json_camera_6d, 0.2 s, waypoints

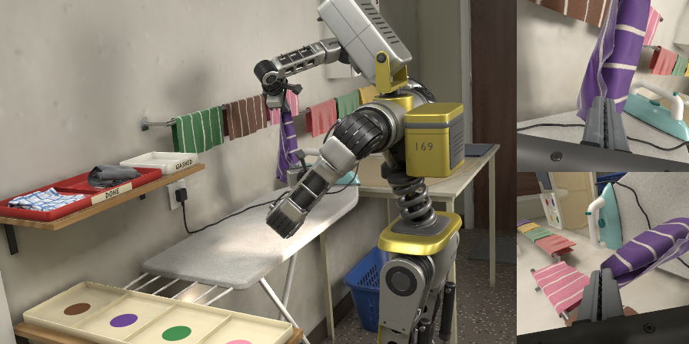R 93 -218 1977, 33 42 84, -15 91 -40, 2. L 119 -15 1978, -28 -26 92, 96 -16 24, 2. Base. Camera 1513, -10 -97 -24
{"right": {"position": [0.093, -0.218, 1.977], "rotation": [0.932, -0.010, -0.363, -0.145, 0.906, -0.397], "gripper": 0.002}, "left": {"position": [0.119, -0.015, 1.978], "rotation": [-0.083, -0.952, -0.296, 0.958, -0.158, 0.240], "gripper": 0.002}, "base": [0.000, 0.000, 0.000]}

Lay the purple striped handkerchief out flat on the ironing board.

{"right": {"position": [0.094, -0.216, 1.974], "rotation": [0.946, -0.021, -0.324, -0.119, 0.906, -0.406], "gripper": 0.000}, "left": {"position": [0.119, -0.014, 1.970], "rotation": [-0.083, -0.953, -0.290, 0.977, -0.136, 0.167], "gripper": 0.000}, "base": [0.000, 0.000, 0.000]}
